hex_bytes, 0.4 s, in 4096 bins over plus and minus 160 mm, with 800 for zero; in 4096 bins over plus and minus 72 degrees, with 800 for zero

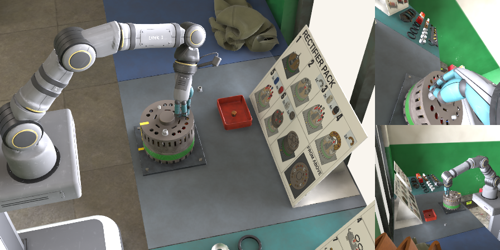R -33 1148 1022, 0 100 0, -32 0 -95, 0, tips 22 43 100, 19 46 104, 4 46 104. Base. Camera 1279, -2 76 65, 100 2 0

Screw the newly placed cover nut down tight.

800800800800800800DC27DC6E38638108B982D8098AA83F800800800
